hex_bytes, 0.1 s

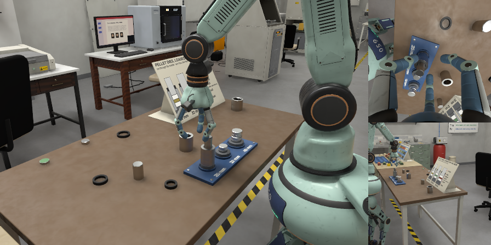R 38 363 770, 0 100 -1, -67 1 75, 53, tips 0 -35 147, 29 17 147, -29 17 147. Base. Camera 511, 0 39 92, 100 0 0

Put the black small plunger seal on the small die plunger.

8B08088DB7FA7EE7FF9A6800800800800800800800800800800800800
